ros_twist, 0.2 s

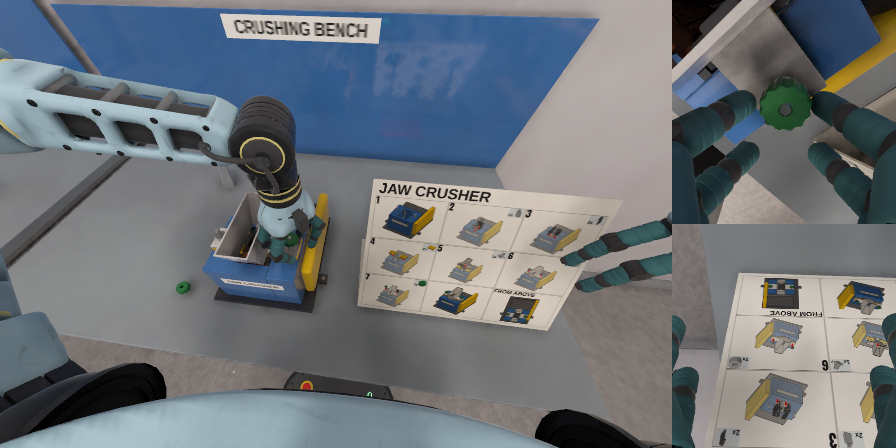R 284 -369 271, 0 0 -100, 0 100 0, 112, tips 19 -66 131, 19 66 131, -19 66 131, -19 -66 131. L 346 103 181, 0 0 -100, 75 -66 0, 31, tips 18 23 131, 19 -24 131, -19 -24 131, -19 24 131. Camera 127 5 542, 60 5 -79, 9 -100 0

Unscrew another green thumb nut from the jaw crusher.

right_twist: {linear: {x: 0.000, y: 0.000, z: 0.000}, angular: {x: 0.00, y: 0.00, z: 0.00}}
right_gripper: {position: 0.112}
right_thumb: {thumb_x: 0.000, thumb_y: 0.000, thumb_z: 0.000}
right_index: {index_x: 0.000, index_y: 0.000, index_z: 0.000}
right_middle: {middle_x: 0.000, middle_y: 0.000, middle_z: 0.000}
right_ring: {ring_x: 0.000, ring_y: 0.000, ring_z: 0.000}
left_twist: {linear: {x: 0.000, y: 0.000, z: 0.000}, angular: {x: 0.00, y: 0.00, z: 0.00}}
left_gripper: {position: 0.028}
left_thumb: {thumb_x: 0.000, thumb_y: 0.021, thumb_z: 0.005}
left_index: {index_x: 0.000, index_y: -0.021, index_z: 0.007}
left_middle: {middle_x: 0.000, middle_y: -0.018, middle_z: 0.007}
left_ring: {ring_x: 0.000, ring_y: 0.018, ring_z: 0.007}
